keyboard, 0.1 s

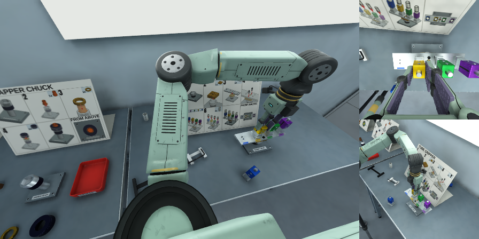R 348 387 317, 0 100 0, 97 0 24, 27. Base. Head -12 48. Camera 539, 0 74 67, 100 0 0

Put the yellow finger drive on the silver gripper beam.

> f4 x27
